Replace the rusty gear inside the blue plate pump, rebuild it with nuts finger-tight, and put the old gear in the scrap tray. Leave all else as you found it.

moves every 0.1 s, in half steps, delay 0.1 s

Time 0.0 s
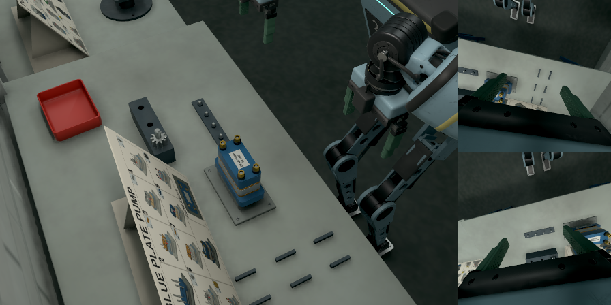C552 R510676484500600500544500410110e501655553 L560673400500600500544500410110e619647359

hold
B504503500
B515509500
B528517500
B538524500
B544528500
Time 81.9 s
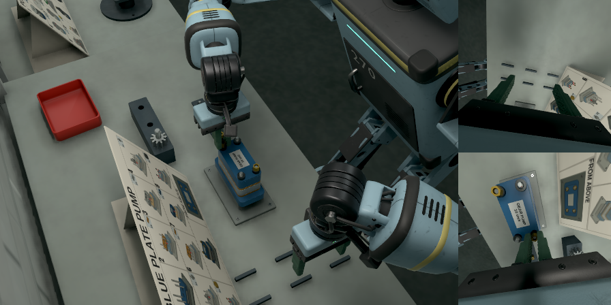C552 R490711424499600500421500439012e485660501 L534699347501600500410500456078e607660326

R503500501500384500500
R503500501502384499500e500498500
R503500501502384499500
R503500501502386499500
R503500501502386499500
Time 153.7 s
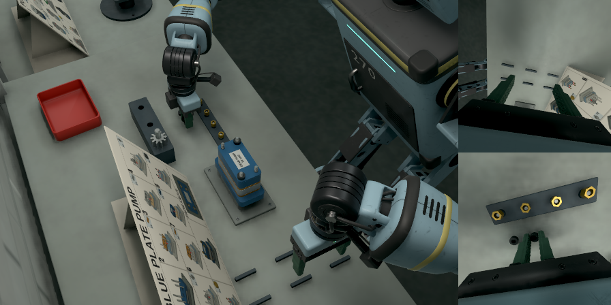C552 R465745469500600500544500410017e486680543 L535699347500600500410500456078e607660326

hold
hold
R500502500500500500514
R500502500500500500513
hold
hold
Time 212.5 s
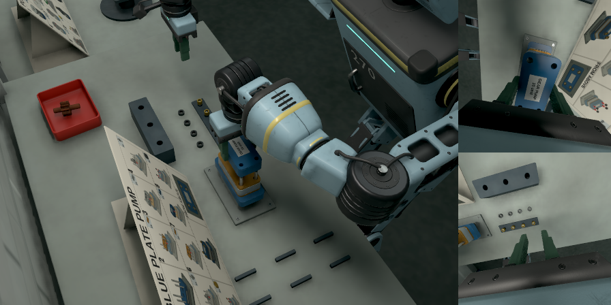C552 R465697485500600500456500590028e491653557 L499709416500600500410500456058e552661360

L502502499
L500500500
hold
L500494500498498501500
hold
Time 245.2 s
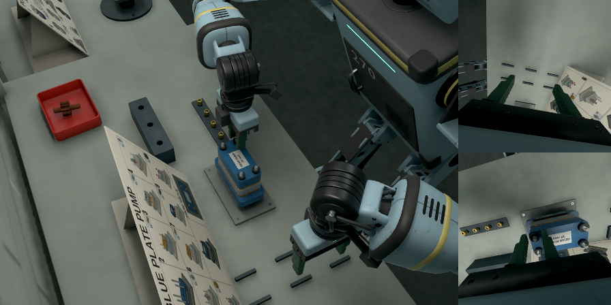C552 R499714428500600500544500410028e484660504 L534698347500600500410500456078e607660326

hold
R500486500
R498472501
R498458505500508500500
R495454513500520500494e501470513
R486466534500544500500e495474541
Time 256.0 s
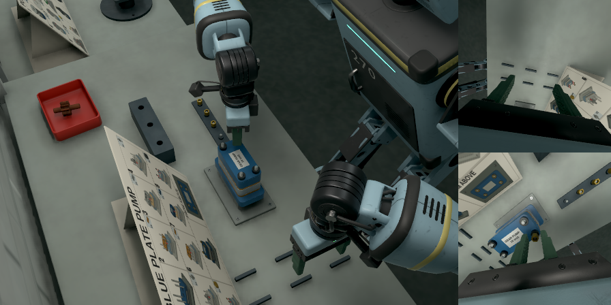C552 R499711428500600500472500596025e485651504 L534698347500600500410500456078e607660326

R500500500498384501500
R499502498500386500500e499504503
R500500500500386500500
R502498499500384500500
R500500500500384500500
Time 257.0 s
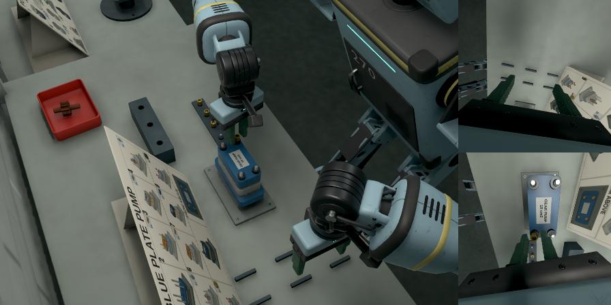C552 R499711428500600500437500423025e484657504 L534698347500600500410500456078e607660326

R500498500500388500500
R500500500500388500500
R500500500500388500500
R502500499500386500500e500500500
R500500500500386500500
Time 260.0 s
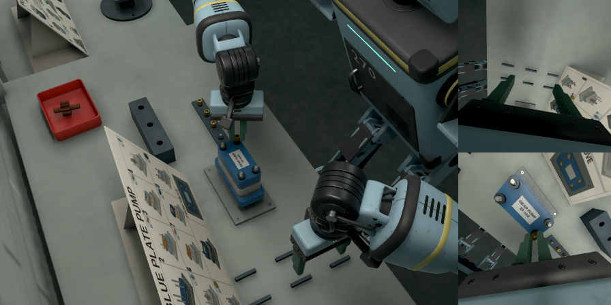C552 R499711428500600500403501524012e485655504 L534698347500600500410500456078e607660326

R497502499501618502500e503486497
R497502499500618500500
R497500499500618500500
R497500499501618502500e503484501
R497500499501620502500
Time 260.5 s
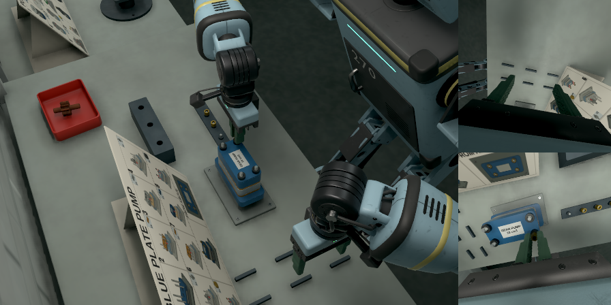C552 R499711428500600500480500598012e485651504 L534698347500600500410500456078e607660326

R497500499500618500500
R497500499500610500500
R497500499500594500500e505482496
R497500499500570500515
R497500499500534500513
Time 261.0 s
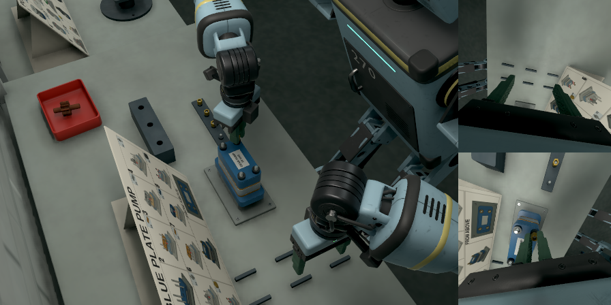C552 R499711428500600500566500575013e486648504 L534698347500600500410500456078e607660326

hold
hold
hold
hold
R500500500500450500500
R500500500500400500500
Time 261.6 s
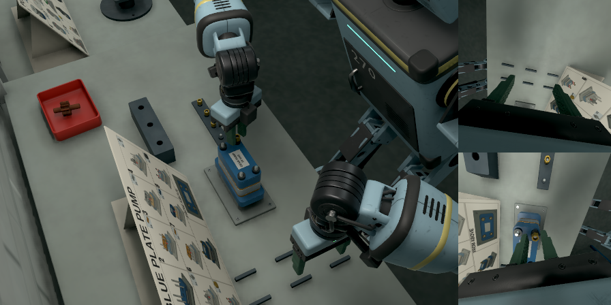C552 R499711428500600500565500576025e486648504 L534698347500600500410500456078e607660326

R500502500500384500500
R500500500501384502500
R501502502500382500500
R500500500500382500500e498508501
R500502500500382500500
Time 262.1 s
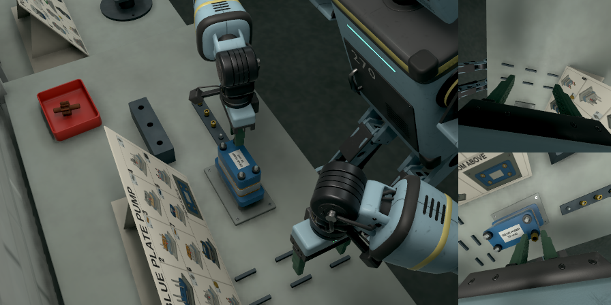C552 R499711428500600500461500592025e485652504 L534698347500600500410500456078e607660326

R502500499500382500500
R500500500500382500500
R498500501500382500500
R500500500500384500500e499506503
R500502500500386500500
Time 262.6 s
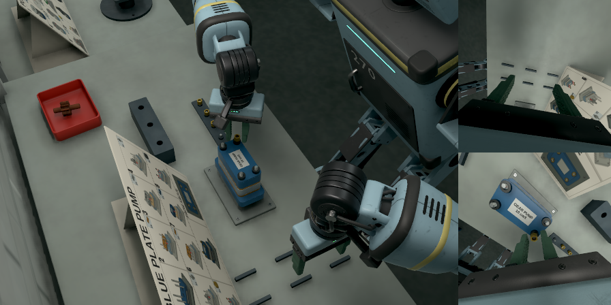C552 R498711428500600500400500506025e485655504 L534698347500600500410500456078e607660326

R500500500500386500500
R500500500499388498500
R500500500500388500500e499504503
R500502500500388500500
R500500500500388500500
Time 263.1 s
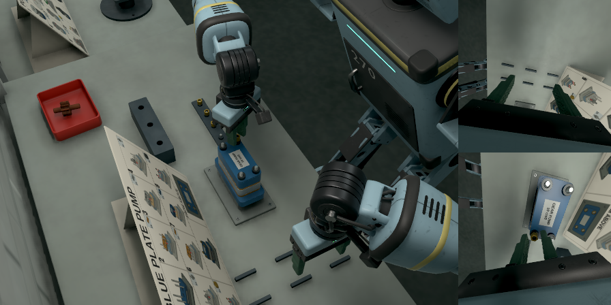C552 R499711428500600500457500410025e484658504 L534698347500600500410500456078e607660326

R500500500500388500500
R500500500500388500500
R500500500500388500500
R500500500500388500500e500500500
R500500500500388500500
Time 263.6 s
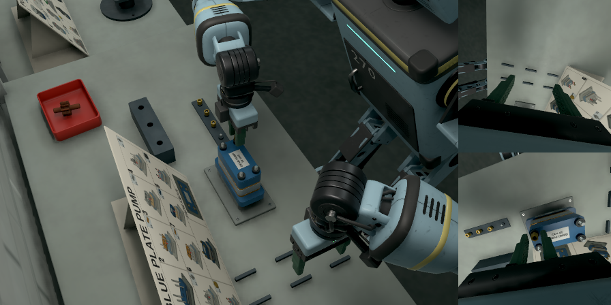C552 R499711428500600500558500419025e484660504 L534698347500600500410500456078e607660326

R500500500500394500500
R500500500500406500500
R499500498500432500475
R500500500500468500500
R500500500
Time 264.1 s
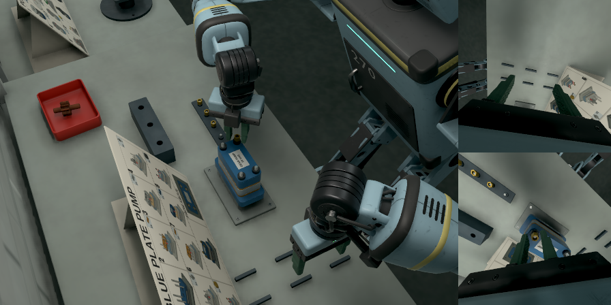C552 R499711428501600500597499477013e484661504 L534698347500600500410500456078e607660326

R498500501501500502500
hold
hold
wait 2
R498500501500548500500
R498500501500596500500
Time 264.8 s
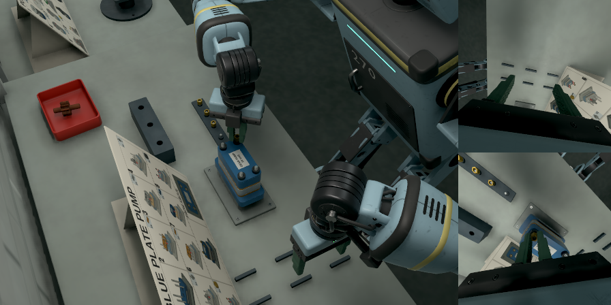C552 R499711428500600500593500464012e484661504 L534698347500600500410500456078e607660326

R498500501500612500500e501486502
R498500501500614500500
R498500501500614500500
R500500500500614500500
R500500500500614500500
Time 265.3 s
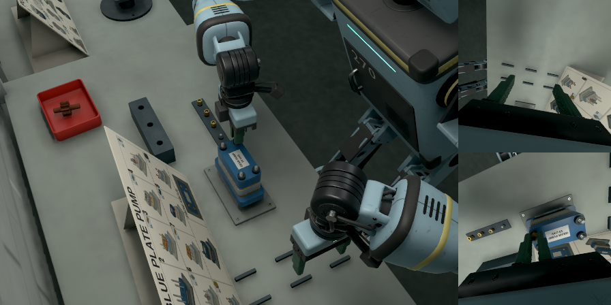C552 R499711428500600500513500401012e484659504 L534698347500600500410500456078e607660326

R500500500500610500500
R500500500500612500500e501488502
R498500501500616500500
R498500501500616500500
R497502499500616500500
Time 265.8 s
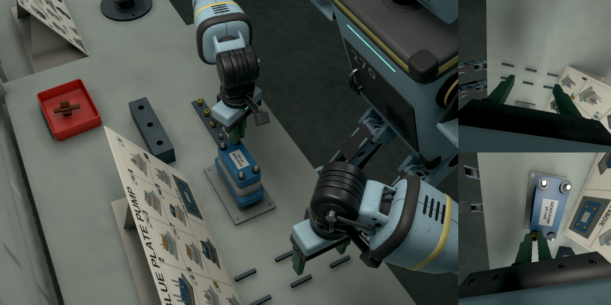C552 R499711428500600500419500442012e484657504 L534698347500600500410500456078e607660326

R499502498500614500500
R497500499500612500500e502488499
R497500499500614500500
R497500499501614502500
R497500499501614502500
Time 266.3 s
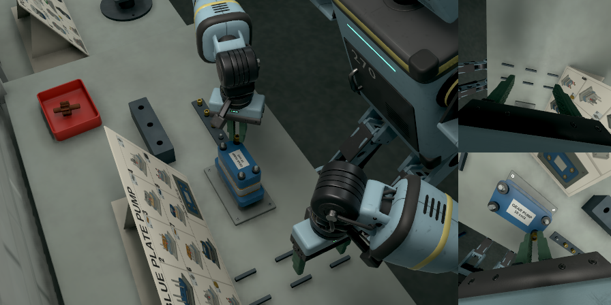C552 R499711428500600500410500543012e485655504 L534698347500600500410500456078e607660326

R497500499500614500500
R497502499500612500500e503482501
R497502499501614502500
R496502500501618502500
R496502500501618502500
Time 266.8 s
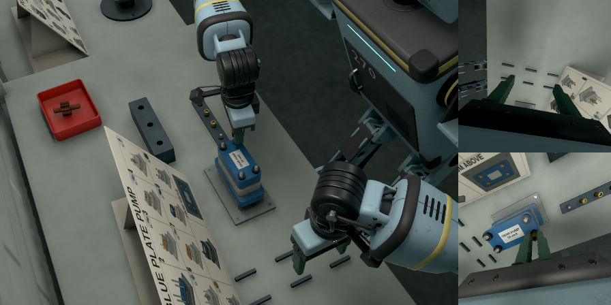C552 R499711428500600500496500600012e485651504 L535698347500600500410500456078e607660326

R496502500500614500500
R496502502500598500500
R496500502501576502514
R496500502501540502513
R500500500500512500500
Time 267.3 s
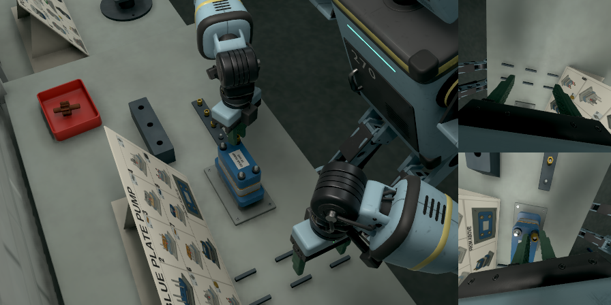C552 R499711428500600500568500573026e486649504 L534698347500600500410500456078e607660326

hold
hold
hold
hold
R500500500500450500500
R500500500500400500500
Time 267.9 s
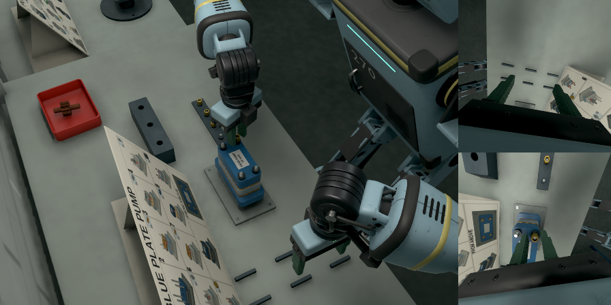C552 R499711428500600500558500582025e486650504 L534698347500600500410500456078e607660326

R500500500500382500500e498508501
R500500500500382500500
R502500499500382500500
R500500500500384500500
R500500500500384500500
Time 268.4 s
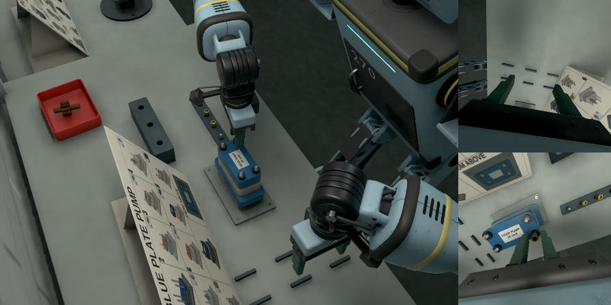C552 R499711428500600500452500588025e485653504 L534698347500600500410500456078e607660326

R500500500500386500500
R500500500500388500500e499504503
R500502500500388500500
R499500498500386500500
R499500498500386500500
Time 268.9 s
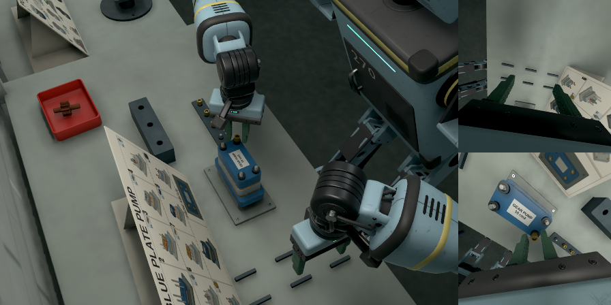C552 R499711428500600500400500499025e485656504 L534698347500600500410500456078e607660326

R500500500500388500500
R499500503500388500500
R500500500500388500500e499504503
R500500500500386500500
R500500500500386500500
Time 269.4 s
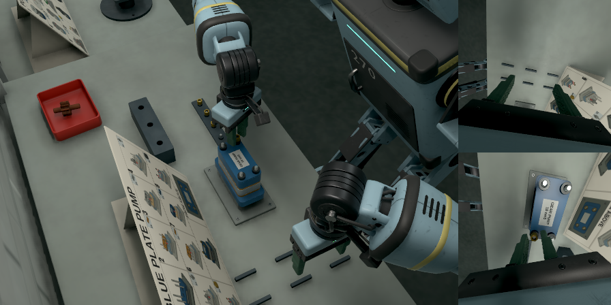C552 R499711428500600500453500412025e484658504 L534698347500600500410500456078e607660326

R500500500500388500500
R500500500500388500500
R500502500500388500500e500502500
R500502500500388500500
R500500500500386500500
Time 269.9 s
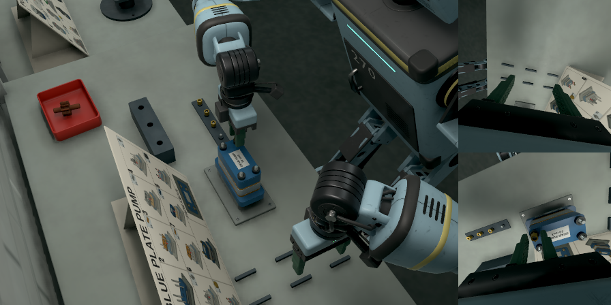C552 R499711428500600499555499416025e484660504 L534698347500600500410500456078e607660326

R500500500502392499500
R500500500500406500500
R500500500500426500475
R500500500500460500500
hold
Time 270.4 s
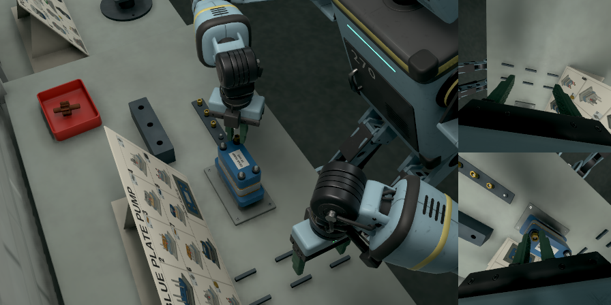C552 R499711428501600500597499477013e484661504 L534698347500600500410500456078e607660326

hold
hold
hold
R498500501501548502500
R498500501501594502500e501488497
R498500501500610500500
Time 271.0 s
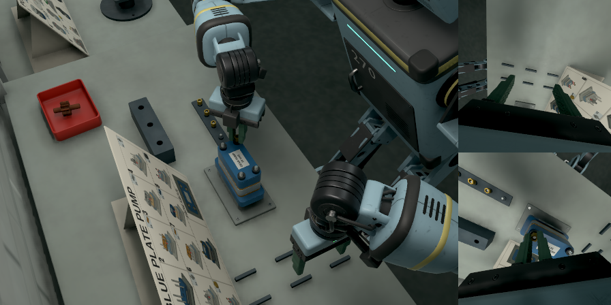C552 R499711428500600500584500445012e484660504 L534698347500600500410500456078e607660326

R500500500500612500500
R500500500500612500500
R500500500500612500500
R500500500500612500500e501488502
R500500500500612500500
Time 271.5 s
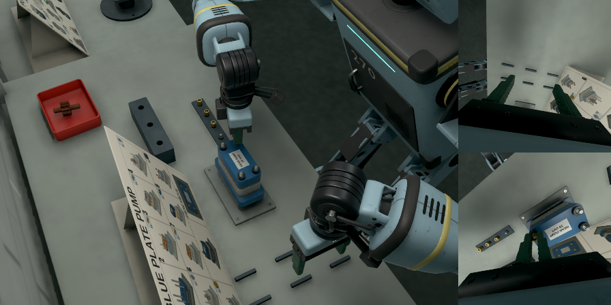C552 R499712428500600500492500400012e484659504 L534698347500600500410500456078e607660326

R500500500500612500500
R500500500500612500500
R500500500500612500500
R500500500500612500500
R499500498500614500500e502486499
